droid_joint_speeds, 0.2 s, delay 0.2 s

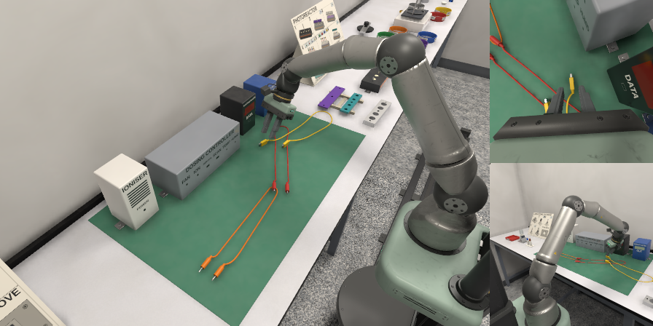R joints 0 34 -16 89 39 63 -108, 617 -22 849, 11 41 -91, 96 -27 0, 28. Torso joints 368. Base. Camera 177 762 1525, 42 -61 -68, -82 -57 0

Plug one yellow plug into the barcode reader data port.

[-0.02, 0.20, 0.02, -0.30, -0.13, 0.52, 0.30, 0.81, 0.000, 0.000, 0.000, 0.00]
